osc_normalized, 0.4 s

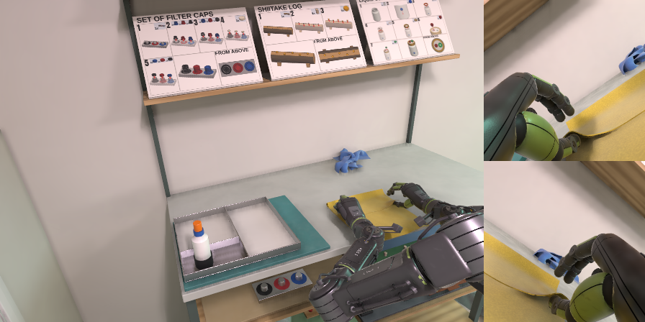R 574 -107 32, 79 7 -61, 61 5 79, 23, tips 15 28 124, 24 66 125, 6 66 125, -10 40 66, -21 39 59. L 577 106 32, 78 -13 -62, -61 10 -79, 24, tips 15 -28 124, 24 -66 125, 7 -66 126, -10 -41 64, -21 -39 59. Base. Camera -258 694 699, 88 -23 -41, -28 -95 -9

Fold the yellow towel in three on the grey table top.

[-0.096, 0.000, 0.011, -0.003, -0.008, 0.000, 0.46, -0.001, -0.011, 0.003, -0.001, 0.010, 0.001, 0.000, 0.009, 0.001, 0.000, 0.000, 0.000, 0.000, 0.000, 0.000, -0.098, -0.002, 0.012, 0.006, -0.023, 0.000, 0.47, 0.001, 0.011, 0.000, 0.000, -0.008, -0.001, 0.000, 0.000, 0.000, 0.000, 0.006, 0.010, 0.000, 0.000, 0.000, 0.000, 0.000, 0.000]
